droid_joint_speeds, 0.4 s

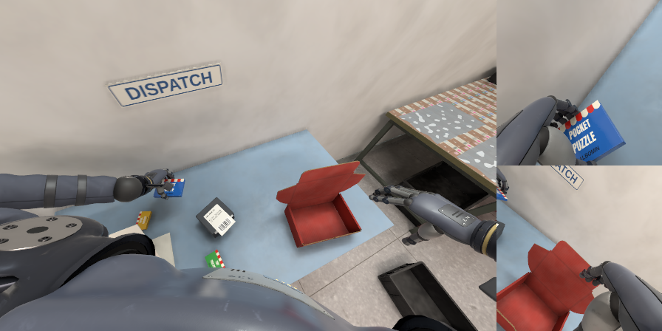R joints 53 114 -74 144 -86 19 166, 334 -297 1150, 17 12 -98, 77 61 21, 96, tips 15 -12 123, 21 106 124, 4 107 125, -12 107 122, -28 104 102. L joints 40 92 -91 125 4 -43 99, 349 415 951, 0 0 -100, -96 -28 0, 74, tips 15 -6 124, 21 -95 125, 4 -95 125, -12 -95 121, -28 -91 109. Torso joints 864. Base. Camera 120 18 1565, 56 14 -82, 24 -97 0

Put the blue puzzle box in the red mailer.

[0.00, 0.00, 0.00, 0.00, 0.00, 0.00, 0.00, 0.00, 0.000, 0.000, 0.000, 0.000, 0.000, 0.000, 0.000, 0.000, 0.000, 0.000, 0.000, 0.000, 0.000, 0.000, 0.000, 0.02, -0.34, 0.09, 0.10, 0.09, -0.10, -0.50, 0.38, 0.000, 0.000, 0.000, 0.000, 0.000, 0.000, 0.000, 0.000, 0.000, 0.000, 0.000, 0.000, 0.000, 0.000, 0.000, 0.000, 0.000, 0.000, 0.000]
